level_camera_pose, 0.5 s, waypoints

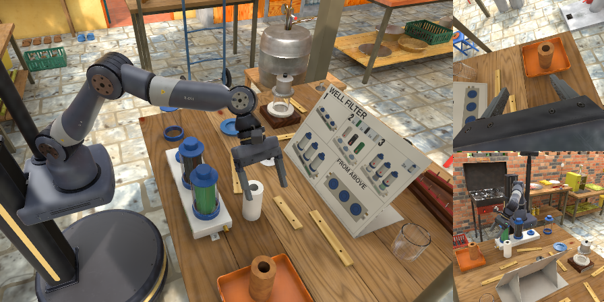R 98 562 491, 27 78 -57, -91 0 -42, 88. Camera 782, 0 67 75, 100 0 0
R525641373527578443409500458088

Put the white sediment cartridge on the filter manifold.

R518649404515578439403500476088
